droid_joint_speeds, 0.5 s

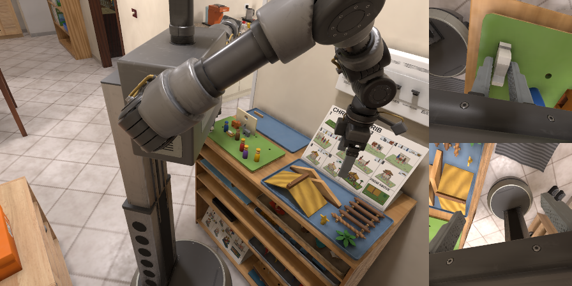R joints 133 -1 -136 98 -38 37 -165, 516 -59 410, 0 0 -100, -11 -99 0, 110. L joints 25 91 -130 118 16 -26 43, 6 529 50, -1 0 -100, 63 78 0, 23. Torso joints 932. Base. Camera 295 -686 862, -17 79 -59, 97 24 4

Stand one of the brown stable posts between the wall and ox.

[0.00, -0.01, 0.00, 0.00, 0.00, 0.00, 0.01, 0.00, 0.00, 0.00, 0.00, -0.01, 0.01, 0.01, 0.00, 0.79, 0.000, 0.000, 0.000, 0.000]
